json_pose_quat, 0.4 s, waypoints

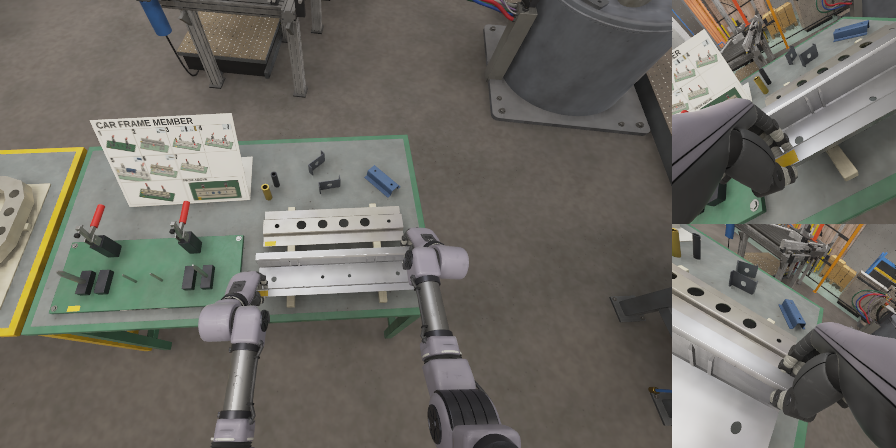R 559 -206 108, -2 14 -99, 100 5 -1, 8, tips 15 32 124, 21 59 125, 5 51 124, -12 43 55, -28 40 51. L 438 203 108, 2 -14 -99, -100 -5 -1, 15, tips 15 -33 124, 22 -63 125, 5 -63 125, -12 -43 56, -28 -40 51. Base. Head 0 64. Camera 222 0 985, 44 0 -90, 0 -100 0
{"right": {"position": [0.559, -0.206, 0.108], "rotation": [0.055, -0.688, -0.722, -0.045], "gripper": 0.008, "thumb": [0.015, 0.032, 0.124], "index": [0.021, 0.059, 0.125], "middle": [0.005, 0.051, 0.124], "ring": [-0.012, 0.043, 0.055], "little": [-0.028, 0.040, 0.051]}, "left": {"position": [0.438, 0.203, 0.108], "rotation": [0.046, 0.723, -0.687, 0.056], "gripper": 0.015, "thumb": [0.015, -0.033, 0.124], "index": [0.022, -0.063, 0.125], "middle": [0.005, -0.063, 0.125], "ring": [-0.012, -0.043, 0.056], "little": [-0.028, -0.040, 0.051]}, "base": [0.000, 0.000, 0.000], "head": [-0.001, 1.116]}

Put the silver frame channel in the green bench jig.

{"right": {"position": [0.583, -0.205, 0.214], "rotation": [0.051, -0.687, -0.723, -0.049], "gripper": 0.000, "thumb": [0.018, 0.060, 0.113], "index": [0.020, 0.041, 0.119], "middle": [0.005, 0.043, 0.120], "little": [-0.027, 0.040, 0.051]}, "left": {"position": [0.463, 0.204, 0.213], "rotation": [0.050, 0.723, -0.687, 0.052], "gripper": 0.000, "thumb": [0.018, -0.059, 0.113], "index": [0.021, -0.047, 0.120], "middle": [0.005, -0.051, 0.119], "little": [-0.027, -0.040, 0.051]}, "head": [0.002, 1.116]}
